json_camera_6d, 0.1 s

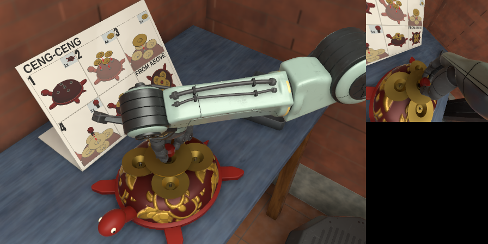R -34 59 797, -1 70 71, 37 -66 65, 24, tips 19 33 149, 31 77 150, 7 76 149, -13 51 67. Camera 741, 0 -70 -71
{"arm": {"position": [-0.034, 0.059, 0.797], "rotation": [-0.928, -0.270, 0.257, 0.373, -0.662, 0.650], "gripper": 0.024, "thumb": [0.019, 0.033, 0.149], "index": [0.031, 0.077, 0.150], "middle": [0.007, 0.076, 0.149], "ring": [-0.013, 0.051, 0.067]}}

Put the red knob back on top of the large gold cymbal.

{"arm": {"position": [-0.035, 0.060, 0.797], "rotation": [-0.880, -0.343, 0.329, 0.476, -0.628, 0.616], "gripper": 0.010, "thumb": [0.020, 0.037, 0.149], "index": [0.031, 0.075, 0.150], "middle": [0.007, 0.075, 0.149], "ring": [-0.013, 0.051, 0.067]}}
